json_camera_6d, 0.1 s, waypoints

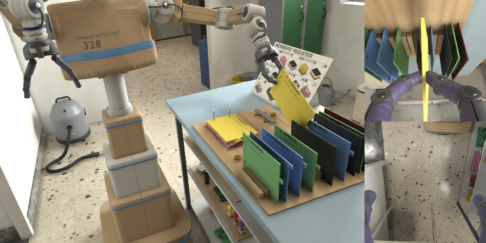R -391 -100 904, 10 88 46, 94 -24 26, 126, tips 0 -74 146, 0 74 147. L 364 -157 1148, 29 93 -23, 94 -23 24, 0, tips 0 6 145, 0 -8 146. Base. Camera 679, -10 -88 -46
{"right": {"position": [-0.391, -0.100, 0.904], "rotation": [-0.337, -0.405, 0.850, 0.936, -0.239, 0.257], "gripper": 0.126, "thumb": [0.000, -0.074, 0.146], "index": [0.000, 0.074, 0.147]}, "left": {"position": [0.364, -0.157, 1.148], "rotation": [-0.174, 0.288, 0.942, 0.941, -0.233, 0.245], "gripper": 0.000, "thumb": [0.000, 0.006, 0.145], "index": [0.000, -0.008, 0.146]}, "base": [0.000, 0.000, 0.000]}

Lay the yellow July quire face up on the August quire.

{"right": {"position": [-0.391, -0.100, 0.905], "rotation": [-0.336, -0.403, 0.851, 0.936, -0.240, 0.256], "gripper": 0.126, "thumb": [0.000, -0.074, 0.146], "index": [0.000, 0.074, 0.147]}, "left": {"position": [0.351, -0.174, 1.155], "rotation": [-0.175, 0.288, 0.942, 0.941, -0.231, 0.246], "gripper": 0.000, "thumb": [0.000, -0.022, 0.126], "index": [0.000, 0.033, 0.115]}, "base": [0.000, 0.000, 0.000]}
